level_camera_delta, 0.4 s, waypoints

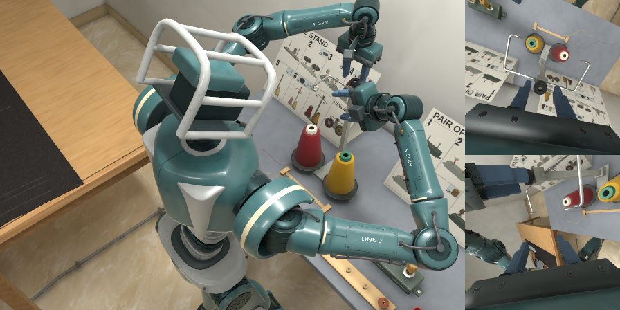R 232 848 835, -48 57 66, 33 82 -46, 55. L 288 866 961, 0 100 -2, -70 1 71, 44. Base. Camera 1271, -5 78 63, 100 6 0

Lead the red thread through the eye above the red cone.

R498500503500500500500 L439502522500432501486 B500500500
